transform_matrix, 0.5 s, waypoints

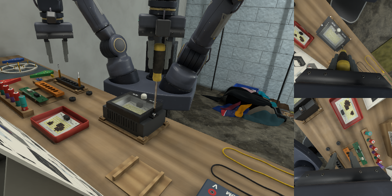R 425 -227 972, 0 0 -100, 72 -69 0, 39. L 480 154 1020, 0 0 -100, -38 93 0, 29. Base. Camera 978 285 1163, -86 -27 -43, -32 94 5
right matrix: 0.691 0.723 -0.004 0.425 0.723 -0.691 -0.001 -0.227 -0.003 -0.002 -1.000 0.972; gripper: 0.039
left matrix: -0.926 -0.377 -0.001 0.480 -0.377 0.926 -0.004 0.154 0.002 -0.003 -1.000 1.020; gripper: 0.029
base: 0.000 0.000 0.000

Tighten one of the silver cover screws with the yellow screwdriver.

right matrix: 0.691 0.723 -0.002 0.425 0.723 -0.691 -0.002 -0.228 -0.003 0.000 -1.000 0.972; gripper: 0.040
left matrix: -0.053 -0.999 0.001 0.479 -0.999 0.053 -0.001 0.153 0.001 -0.001 -1.000 1.020; gripper: 0.000
